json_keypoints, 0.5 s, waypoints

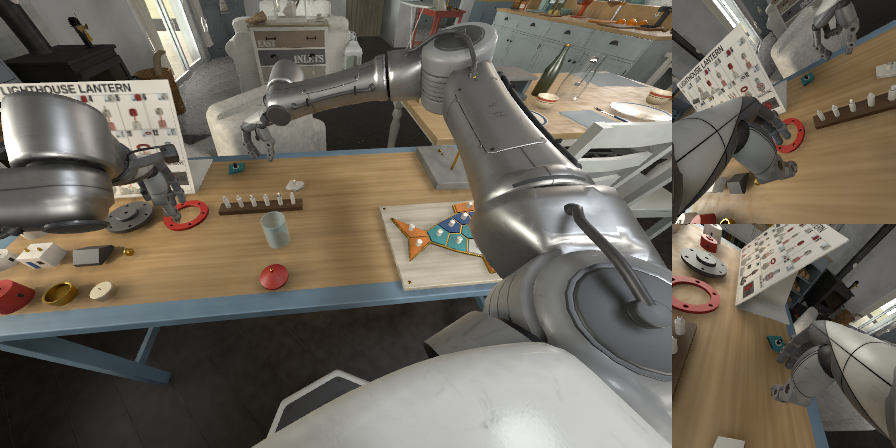R 775 -100 69, 4 2 -100, 77 64 4, 35, tips 14 25 134, 26 76 136, 6 76 135, -11 44 71. L 584 119 109, 0 0 -100, -100 0 0, 35, tips 14 -25 134, 25 -76 135, 7 -76 135, -11 -43 71. Base. Head -26 48. Camera 127 -34 437, 60 -29 -74, -44 -90 0
{"right": {"points": [770.5, -101.9, 188.6, 753.6, -117.1, 67.6, 795.9, -82.2, 69.7], "thumb": [14.4, 25.1, 134.3], "index": [25.5, 76.3, 135.9], "middle": [6.3, 76.1, 135.5], "ring": [-10.6, 43.6, 71.3]}, "left": {"points": [583.6, 119.4, 229.1, 556.4, 119.4, 109.0, 611.7, 119.5, 109.2], "thumb": [14.3, -24.6, 134.0], "index": [25.4, -76.2, 135.0], "middle": [6.7, -75.8, 135.4], "ring": [-10.7, -43.3, 71.3]}, "base": [0.0, 0.0, 0.000], "head": [-0.452, 0.836]}

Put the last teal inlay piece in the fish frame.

{"right": {"points": [851.1, -20.7, 166.2, 833.3, -27.4, 44.6, 885.1, -9.9, 48.4], "thumb": [14.1, 25.2, 134.3], "index": [25.6, 75.5, 135.9], "middle": [6.3, 75.4, 136.0], "ring": [-10.6, 43.6, 71.4]}, "left": {"points": [583.6, 120.0, 229.1, 556.1, 120.1, 109.0, 611.9, 120.1, 109.2], "thumb": [14.3, -24.7, 134.0], "index": [26.0, -76.7, 135.6], "middle": [7.0, -75.2, 135.2], "ring": [-10.7, -43.9, 71.1]}}
